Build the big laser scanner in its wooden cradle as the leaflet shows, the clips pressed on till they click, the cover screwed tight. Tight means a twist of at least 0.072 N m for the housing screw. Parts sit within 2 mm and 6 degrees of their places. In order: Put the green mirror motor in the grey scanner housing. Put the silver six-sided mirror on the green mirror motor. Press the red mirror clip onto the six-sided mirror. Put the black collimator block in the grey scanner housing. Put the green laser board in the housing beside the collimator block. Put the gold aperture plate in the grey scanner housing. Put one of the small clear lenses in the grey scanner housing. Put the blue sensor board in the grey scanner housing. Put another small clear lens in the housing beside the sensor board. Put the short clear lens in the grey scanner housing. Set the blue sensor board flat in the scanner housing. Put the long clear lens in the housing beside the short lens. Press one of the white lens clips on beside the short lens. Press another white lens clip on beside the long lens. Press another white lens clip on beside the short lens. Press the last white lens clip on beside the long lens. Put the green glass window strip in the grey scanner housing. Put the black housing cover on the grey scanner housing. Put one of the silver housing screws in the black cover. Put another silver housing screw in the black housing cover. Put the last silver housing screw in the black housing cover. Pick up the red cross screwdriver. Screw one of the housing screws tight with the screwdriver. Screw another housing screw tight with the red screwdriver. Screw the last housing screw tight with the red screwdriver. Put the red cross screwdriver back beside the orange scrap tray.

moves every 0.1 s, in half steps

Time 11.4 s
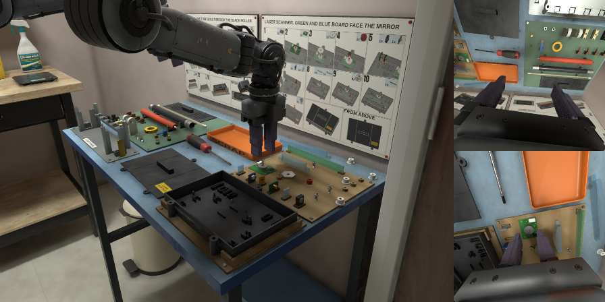C524 R518588430500600500579500562032e462505366 L459543487516598510448500585094e373502441

R499534496
R498532498
R500528500
R500524500
R500518500
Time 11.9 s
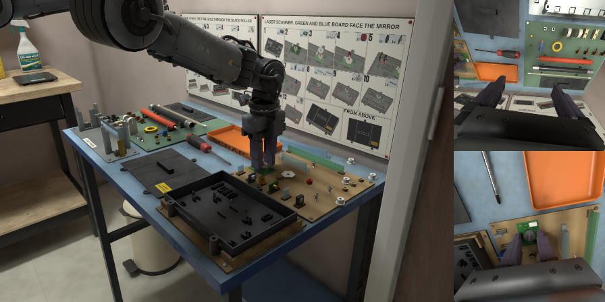C524 R517597430500600500579500562032e463505369 L459543487516598510448500585094e373502441

hold
R500502500
hold
hold
R500500500500500500487
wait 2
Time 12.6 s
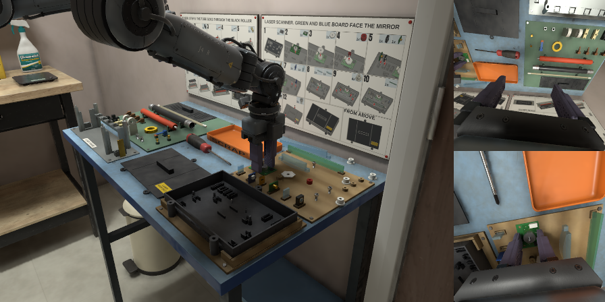C524 R517598430500600500579500562027e463505369 L459543487516598510448500585094e373502441

hold
hold
R500496500
R500492500e505502491
R500488500
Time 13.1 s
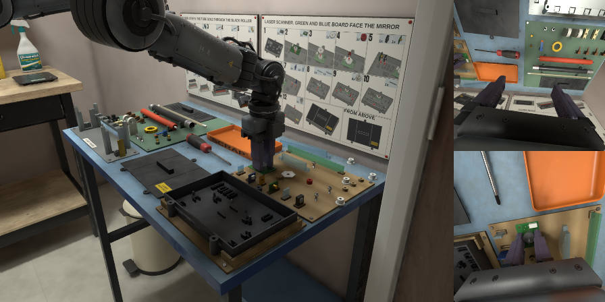C524 R517597430500600500579500562023e463505368 L459543487516598510448500585094e373502441

R502484500
R500478500
R500472500
R497462494
R493454483
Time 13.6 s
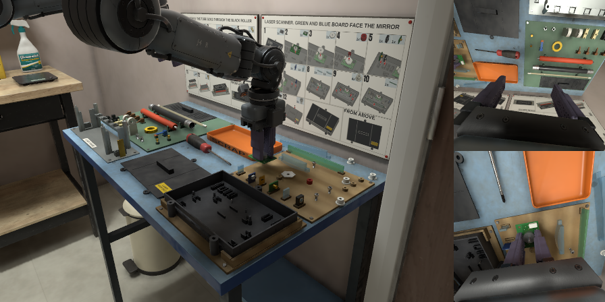C524 R517588429500600500579500562023e462505365 L459543487516598510448500585094e373502441

R487466455
R479486428
R473498417
R471502416
R473504417
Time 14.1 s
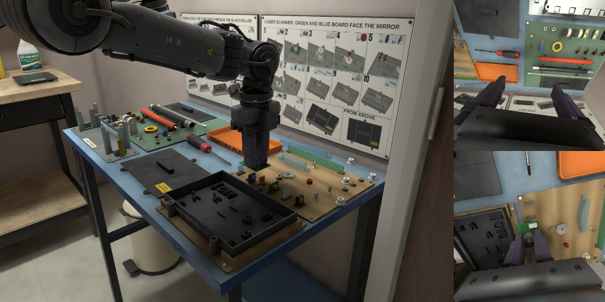C524 R511585409500600500579500562023e451503351 L459543487516598510448500585094e373502441

R473506417
R476510423
R478514435
R485516454
R491512471e486492488
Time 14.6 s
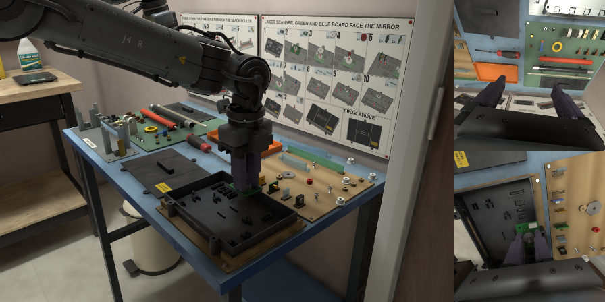C524 R505588392500600500579500562023e437498345 L458543487516598510448500585094e373502441

R496506486e496496490
hold
hold
hold
hold
R500504498
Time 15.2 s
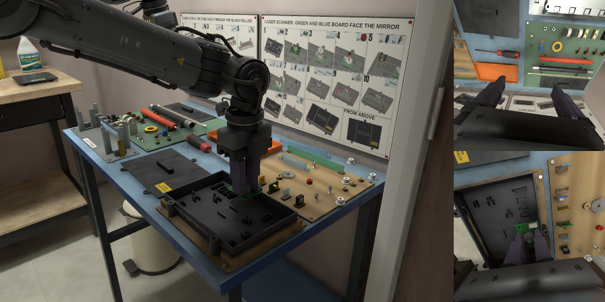C524 R505589391500600500579500562023e437498344 L459543487516598510448500585094e373502441

R500508498
R498510498
R498510498
R500510498
R500510500
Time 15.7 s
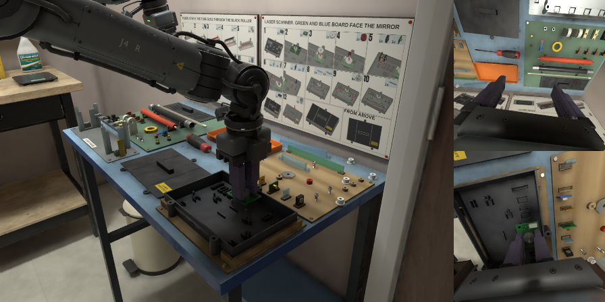C524 R504592390500600500579500562023e437498345 L459543487516598510448500585094e373502441

R500510500
R500510500
R500510500
R500510500
R500510500
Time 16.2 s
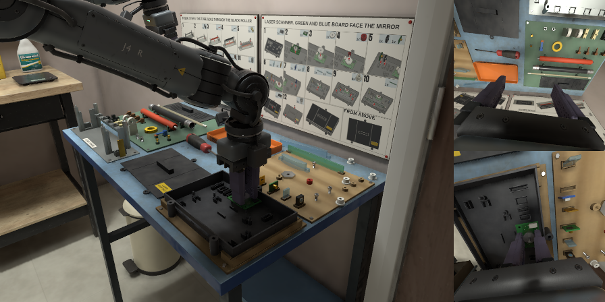C524 R504594391500600500579500562023e438498346 L459543487516598510448500585094e373502441

R500510500
R500498500
R500498498
hold
hold
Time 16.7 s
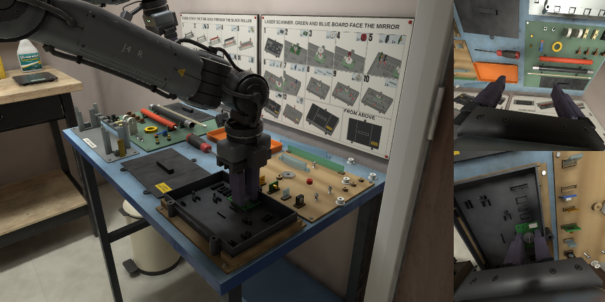C524 R504595390500600500579500562023e437498346 L459543487516598510448500585094e373502441

hold
hold
R500494500
R502490500
hold
R500498500
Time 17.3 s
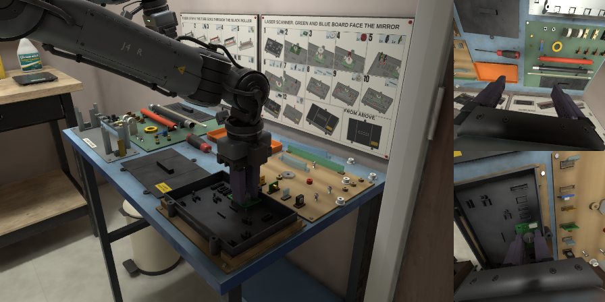C524 R504593390500600500579500562023e437498345 L459543487516598510448500585094e373502441

hold
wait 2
R500504498500502500500
R500508498
R500510500
R500510500
